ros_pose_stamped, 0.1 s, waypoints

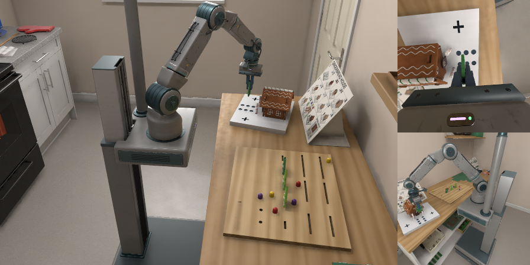R 416 428 161, 0 0 -100, -97 23 0, 6. Base. Camera 359 -1272 984, -10 83 -55, 99 11 -1
pose: {position: {x: 0.4156, y: 0.4283, z: 0.1613}, orientation: {x: 0.621, y: -0.784, z: 0.001, w: 0.001}}
gripper: {position: 0.0065}
base: {forward: 0.0000, left: 0.0000, turn_left: 0.000}

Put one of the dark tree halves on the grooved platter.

pose: {position: {x: 0.4395, y: 0.5022, z: 0.1511}, orientation: {x: 0.652, y: -0.758, z: 0.001, w: -0.001}}
gripper: {position: 0.0039}
base: {forward: -0.0001, left: 0.0000, turn_left: -0.001}
